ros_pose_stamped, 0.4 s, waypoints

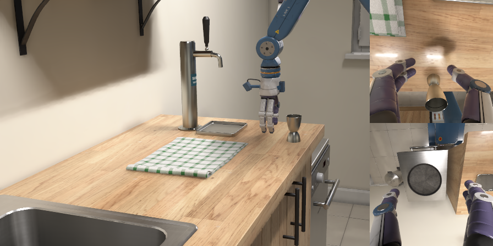R 533 -234 1226, 0 0 -100, 0 100 0, 126, tips 0 -75 146, 12 74 147, -12 74 147. L 469 218 962, -1 -4 -100, 0 -100 4, 63, tips 0 41 145, 12 -39 147, -12 -39 147. Camera 76 1709 1340, 40 -88 -23, -91 -41 -4
right_pose: {position: {x: 0.5331, y: -0.2341, z: 1.2263}, orientation: {x: 0.001, y: -1.000, z: 0.000, w: 0.001}}
right_gripper: {position: 0.1261}
right_thumb: {thumb_x: 0.0000, thumb_y: -0.0749, thumb_z: 0.1456}
right_index: {index_x: 0.0115, index_y: 0.0736, index_z: 0.1467}
right_middle: {middle_x: -0.0115, middle_y: 0.0736, middle_z: 0.1467}
left_pose: {position: {x: 0.4689, y: 0.2180, z: 0.9616}, orientation: {x: 1.000, y: -0.002, z: -0.005, w: 0.022}}
left_gripper: {position: 0.0632}
left_thumb: {thumb_x: 0.0000, thumb_y: 0.0408, thumb_z: 0.1454}
left_index: {index_x: 0.0115, index_y: -0.0395, index_z: 0.1469}
left_middle: {middle_x: -0.0115, middle_y: -0.0395, middle_z: 0.1469}

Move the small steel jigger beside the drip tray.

right_pose: {position: {x: 0.5337, y: -0.2338, z: 1.2264}, orientation: {x: 0.001, y: -1.000, z: 0.000, w: 0.001}}
left_pose: {position: {x: 0.4692, y: 0.2119, z: 0.9611}, orientation: {x: 1.000, y: -0.002, z: -0.011, w: 0.026}}
left_gripper: {position: 0.0637}
left_thumb: {thumb_x: 0.0000, thumb_y: 0.0411, thumb_z: 0.1454}
left_index: {index_x: 0.0115, index_y: -0.0398, index_z: 0.1470}
left_middle: {middle_x: -0.0115, middle_y: -0.0398, middle_z: 0.1470}
